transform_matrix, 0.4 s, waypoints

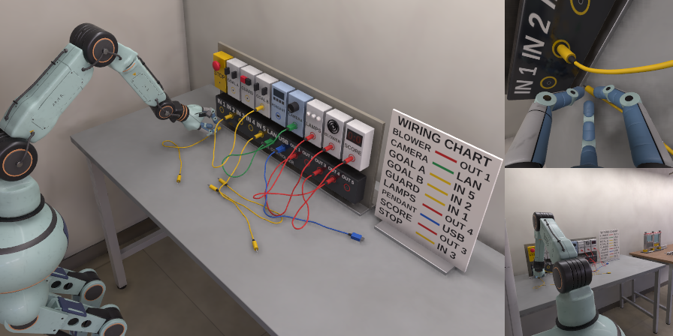R 666 125 34, 79 6 -61, -61 -5 -79, 17, tips 0 -16 146, 14 8 146, -14 8 147. Base. Camera -138 -1333 1044, 45 67 -59, 83 -56 -1
matrix: 0.077 -0.612 0.787 0.666 -0.997 -0.046 0.062 0.125 -0.002 -0.790 -0.613 0.034; gripper: 0.017; thumb: 0.000 -0.016 0.146; index: 0.014 0.008 0.146; middle: -0.014 0.008 0.147
base: 0.000 0.000 0.000

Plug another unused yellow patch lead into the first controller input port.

matrix: 0.085 -0.612 0.787 0.684 -0.996 -0.051 0.068 0.128 -0.001 -0.790 -0.614 0.020
